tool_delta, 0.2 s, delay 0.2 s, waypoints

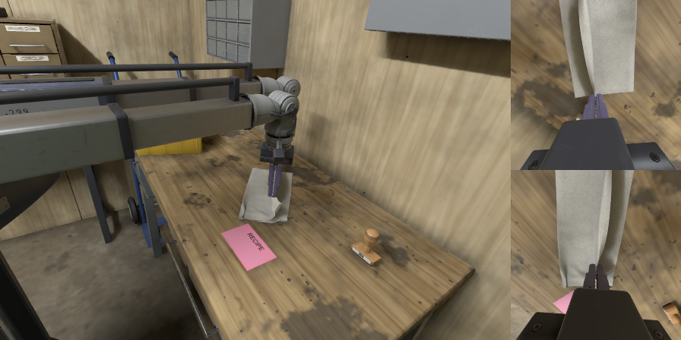R 72 406 601, 0 100 0, 99 0 -16, 2. L 103 406 793, 0 100 0, -99 0 16, 2. Camera 1356, 3 49 87, 100 -6 0

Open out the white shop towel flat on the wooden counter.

R500459500500500500498 L499541500500500499498
